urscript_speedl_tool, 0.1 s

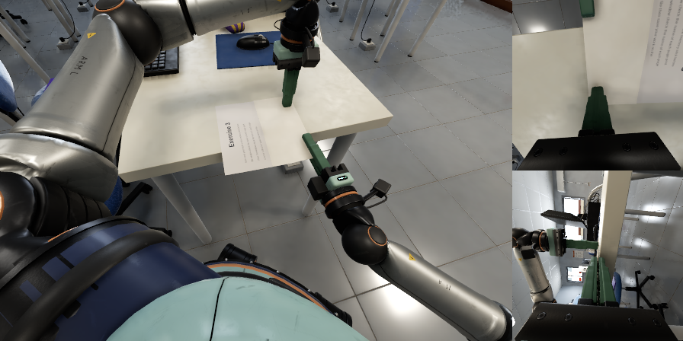R 113 341 310, -27 -1 96, -1 100 0, 2. L 78 331 433, -1 100 1, -97 0 -26, 0. Camera 1084, 0 83 56, 100 0 0

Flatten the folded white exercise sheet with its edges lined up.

speedl(in_tool([0.000, 0.000, 0.000, 0.00, 0.00, 0.00]), a=5) # right
rq_move(255) # right
speedl(in_tool([0.000, 0.000, 0.000, 0.00, 0.00, 0.00]), a=5) # left
rq_move(254) # left
